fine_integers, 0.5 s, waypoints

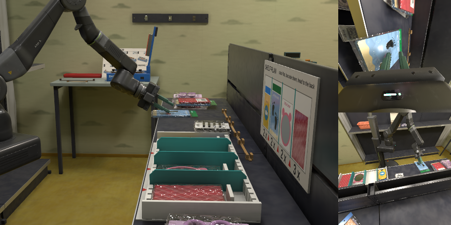R 575 -448 30, 39 -78 -49, 22 -43 87, 23. Base. Camera -819 -1061 342, 89 39 -22, 40 -92 0
57503,-44818,2971,20349,4787,2797,2253,0,0,0

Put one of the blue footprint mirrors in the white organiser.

57082,-43859,3628,19962,4701,2865,2296,13,-14,0
